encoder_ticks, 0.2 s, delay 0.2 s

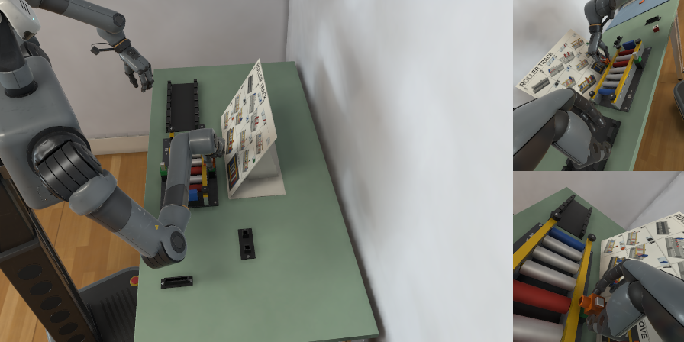R joints 22 25 -51 106 25 -61 13, 499 29 854, 1 0 -100, 66 75 1, 14, tips 15 26 123, 25 68 124, 6 45 64, -14 43 57. L joints 26 113 -53 112 148 -41 -80, 410 418 954, 1 0 -100, -49 87 -1, 24, tips 17 -27 123, 25 -67 125, 6 -67 125, -13 -40 67. Torso joints 715. Base. Camera 74 -959 1932, 36 59 -72, 86 -51 1
2300,2336,1468,3259,2335,1349,2193,14,15,26,123,25,68,124,6,45,64,-14,43,57,2343,3334,1440,3327,3732,1579,1134,24,17,-27,123,25,-67,125,6,-67,125,-13,-40,67,715,0,0,2048

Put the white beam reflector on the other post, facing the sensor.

2307,2342,1478,3285,2344,1322,2199,19,16,21,124,26,72,125,6,44,73,-13,41,65,2343,3334,1440,3327,3732,1579,1133,24,17,-26,123,25,-67,125,6,-67,125,-13,-40,67,715,0,0,2048
